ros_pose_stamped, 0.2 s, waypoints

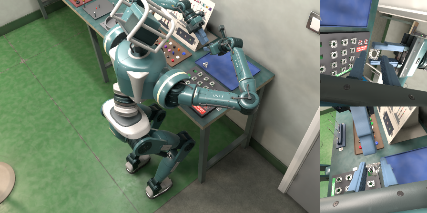R 400 -66 202, 1 79 -61, 100 -2 -2, 28. L 403 -32 220, -1 -80 -60, -1 -60 80, 30. Base. Camera -522 -972 1343, 34 52 -78, 79 -61 -7
right_pose: {position: {x: 0.4002, y: -0.0655, z: 0.2025}, orientation: {x: -0.644, y: -0.624, z: -0.311, w: 0.316}}
right_gripper: {position: 0.0283}
left_pose: {position: {x: 0.4026, y: -0.0320, z: 0.2203}, orientation: {x: 0.895, y: -0.005, z: -0.003, w: 0.447}}
left_gripper: {position: 0.0303}
base: {forward: 0.0000, left: 0.0000, turn_left: 0.000}

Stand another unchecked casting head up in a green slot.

right_pose: {position: {x: 0.3986, y: -0.0629, z: 0.2014}, orientation: {x: -0.629, y: -0.631, z: -0.321, w: 0.323}}
right_gripper: {position: 0.0233}
left_pose: {position: {x: 0.4027, y: -0.0320, z: 0.2203}, orientation: {x: 0.895, y: -0.005, z: -0.003, w: 0.447}}
base: {forward: -0.0002, left: -0.0002, turn_left: 0.000}
